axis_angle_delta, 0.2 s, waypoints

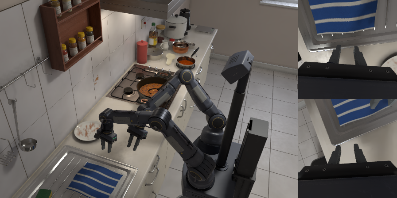R 476 144 114, 13 51 -85, 95 -30 -4, 34. L 601 221 120, 2 13 -99, 97 -22 -1, 34. Camera 5 1190 1296, 27 -76 -59, -93 -36 3

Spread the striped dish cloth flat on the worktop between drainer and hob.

right position: 1.4 4.7 -2.5; rotation: 0.31 -0.41 0.86 7.0
left position: 3.2 1.7 -2.6; rotation: 0.01 -0.10 1.00 6.5
